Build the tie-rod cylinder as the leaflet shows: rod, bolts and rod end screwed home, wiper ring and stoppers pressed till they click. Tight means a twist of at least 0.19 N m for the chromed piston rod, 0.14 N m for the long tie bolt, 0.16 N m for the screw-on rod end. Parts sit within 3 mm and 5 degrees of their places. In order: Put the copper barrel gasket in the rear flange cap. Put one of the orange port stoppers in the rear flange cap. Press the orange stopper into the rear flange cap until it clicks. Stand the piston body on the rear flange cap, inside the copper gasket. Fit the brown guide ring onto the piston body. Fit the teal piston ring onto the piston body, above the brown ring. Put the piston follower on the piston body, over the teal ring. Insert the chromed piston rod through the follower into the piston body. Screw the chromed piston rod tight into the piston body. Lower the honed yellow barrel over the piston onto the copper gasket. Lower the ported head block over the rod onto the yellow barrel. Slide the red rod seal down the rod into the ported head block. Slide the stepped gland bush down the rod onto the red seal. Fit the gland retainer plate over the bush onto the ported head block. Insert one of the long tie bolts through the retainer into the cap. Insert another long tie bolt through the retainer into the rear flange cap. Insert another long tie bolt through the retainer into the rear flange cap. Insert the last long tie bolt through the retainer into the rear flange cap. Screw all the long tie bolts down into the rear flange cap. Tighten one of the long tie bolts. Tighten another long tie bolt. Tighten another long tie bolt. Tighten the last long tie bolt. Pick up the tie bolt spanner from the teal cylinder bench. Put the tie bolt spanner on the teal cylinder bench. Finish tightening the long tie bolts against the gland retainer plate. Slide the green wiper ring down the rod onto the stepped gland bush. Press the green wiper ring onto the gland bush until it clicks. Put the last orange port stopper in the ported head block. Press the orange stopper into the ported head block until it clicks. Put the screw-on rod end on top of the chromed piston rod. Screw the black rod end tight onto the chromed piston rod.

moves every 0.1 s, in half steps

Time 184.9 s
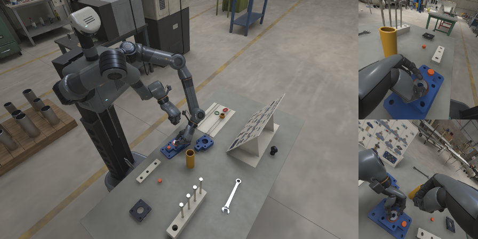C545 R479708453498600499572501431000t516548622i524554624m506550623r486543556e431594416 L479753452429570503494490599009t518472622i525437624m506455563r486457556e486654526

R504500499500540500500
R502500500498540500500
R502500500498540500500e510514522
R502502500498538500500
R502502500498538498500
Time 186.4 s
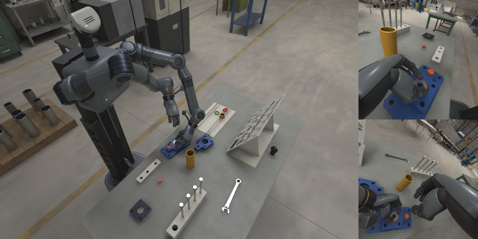C545 R480708452498600499522500402025t517527624i525567624m506569624r487540565e435601422 L479753452429570503494490599009t518472622i525437624m506455563r486457556e486654526

hold
hold
hold
hold
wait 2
R500500500500494500500
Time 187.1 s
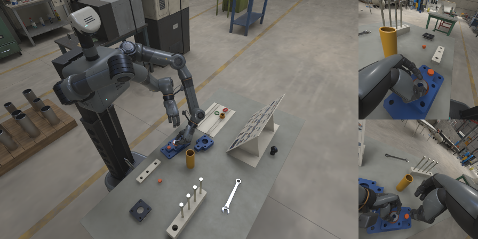C545 R480708453498600499523500403035t517521623i526572624m506572624r487541566e435601422 L479753452429570503494490599009t518472622i525437624m506455563r486457556e486654526

R500500500500458502500
R500500500502420502500e479464476
R498500498502404502500
R496500499502400502500
R496502499502400502500e472472442
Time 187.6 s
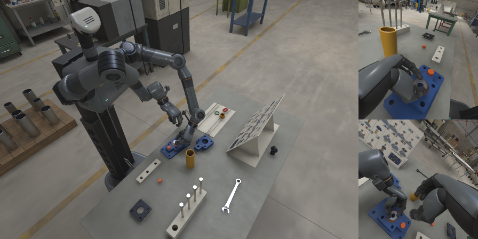C545 R479707453498600499584501446035t517521623i526572624m506572624r487541566e430593414 L479753452429570503494490599009t518472622i525437624m506455563r486457556e486654527

R496502501504400501500
R496500501504398501500e470498420
R497502496504398501500
R497502494502400502500
R499502494502400502500
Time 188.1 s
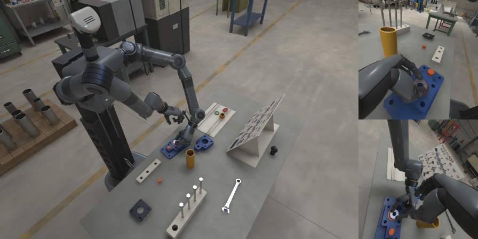C545 R478707453499600498593502537035t517521623i526572624m506572624r487541566e423594394 L479753452429570503494490599009t518472622i525437624m506455563r486457556e486654527

R499502496503400504500
R501502494503408504500
R501500494504442501500
R503500495502480500500
R502500500500496500500
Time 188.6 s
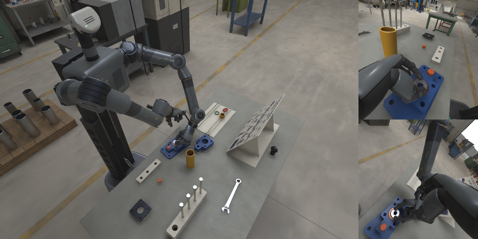C545 R478707451499600499561502580035t517521623i526572624m506572624r487541566e420601384 L479753452429570503494490599009t518472622i525437624m506455563r486457556e486654527

hold
Rt500503500i500499500m500498500
Rt500506500i500496500m500496500
Rm500496500
Rt500504500i500497500m500495500
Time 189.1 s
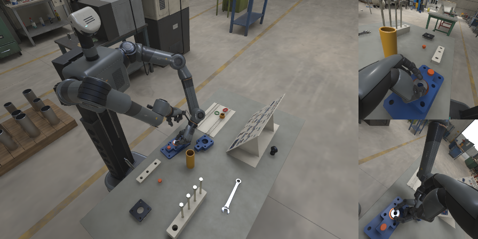C545 R478707452498600499561502580027t517525623i526569624m506569624r487541566e420601384 L479753452429570503494490599009t518472622i525437624m506455563r486457556e486654526

Rt500504500i500497500m500496500
Ri500497500m500496500
Rt500503500i500497500m500495500
Rt500504500i500497500
Rt500504500i500497500m500495500
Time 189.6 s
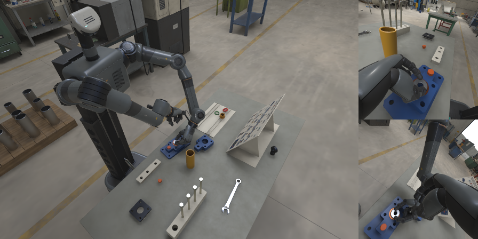C545 R478707452498600499561502580017t517530623i525565624m506562624r487541566e420601384 L479753452429570503494490599009t518472622i525437624m506455563r486457556e486654526

Rt500504500i500497500m500495500
Rt500504500i500496500m500495500
Rt500504500m500495500
Rt500504500i500496500m500495500
Rt500504500i500496500m500495500
